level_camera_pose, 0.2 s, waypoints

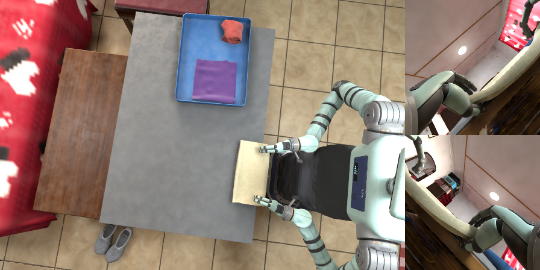R 269 1212 76, -82 57 -7, -57 -82 -5, 32, tips 13 16 104, 17 61 105, 4 61 105. L 239 1212 -135, -77 58 29, 54 82 -20, 32, tips 13 -17 105, 18 -61 105, 3 -61 105. Base. Camera 2034, 0 99 12, 100 0 0
R567803269418557493443418495032t500500500i500500500m500500500 L560803216423558529554582480032t500500500i500500500m500500500 B500500500

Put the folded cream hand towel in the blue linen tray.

R568803269419558492443418494020t500506500i500494500m500492500 L560804216423557528553582479019t500493500i500508500m500508500 B499500500
